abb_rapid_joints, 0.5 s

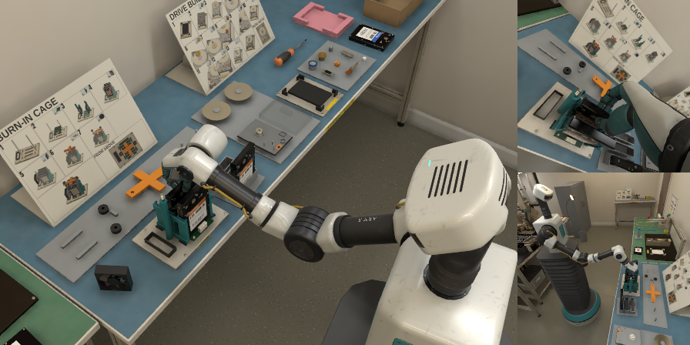R joints 45 2 68 -4 -78 7, 648 -264 1024, -4 0 -100, 99 -16 -4, 14, tips 15 32 124, 23 61 124, 6 61 125, -10 42 56, -22 42 51. Torso joints 454. Base. Camera 47 525 2154, 29 -60 -74, -90 -44 1
MoveAbsJ [44.5,2.1,67.6,-3.6,-77.8,7.4], vmax, fine, tool0;
g_MoveTo 13.9;
Set_thumb [14.9,31.8,124.2];
Set_index [23.4,60.8,124.4];
Set_middle [6.0,60.7,124.6];
Set_ring [-10.1,42.3,55.9];
Set_little [-22.1,41.6,50.6];
Set_torso [453.7];
Set_base [0.0,0.0,0.0];

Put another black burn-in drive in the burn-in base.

MoveAbsJ [43.7,2.2,66.9,-3.5,-77.1,7.4], vmax, fine, tool0;
g_MoveTo 0.4;
Set_thumb [17.9,59.5,113.2];
Set_index [21.6,48.5,121.0];
Set_middle [5.2,47.4,119.0];
Set_ring [-10.2,42.5,55.7];
Set_little [-21.7,41.6,50.5];
Set_base [0.0,0.1,0.0];
